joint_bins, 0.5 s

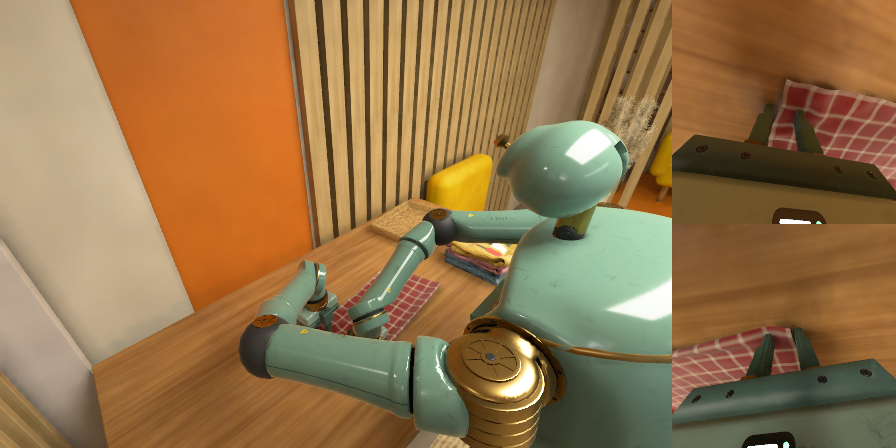R joints 96 -20 -109 78 -129 91 -109, 401 153 775, 16 -5 -99, -6 100 -6, 29. L joints 95 32 -103 86 -116 85 33, 543 165 773, -5 -5 -100, 7 -100 4, 30. Torso joints 230. Base. Camera 38 505 1477, 67 -55 -50, -66 -74 -6

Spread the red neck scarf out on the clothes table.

129 131 129 132 127 127 130 45 128 129 129 131 127 127 131 45 128 128 128 128
